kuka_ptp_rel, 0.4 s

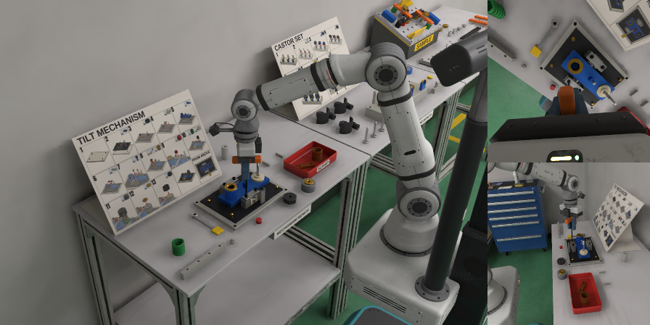R joints -29 15 102 0 62 167, 490 234 138, 1 1 -100, 67 -74 0, 17. Torso joints 404. Camera -320 1263 1081, 51 -64 -57, -78 -62 0

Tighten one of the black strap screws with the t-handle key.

PTP_REL {A1 -0.26, A2 -0.13, A3 -0.33, A4 -0.11, A5 0.90, A6 -42.22}
GRIP(0.3)
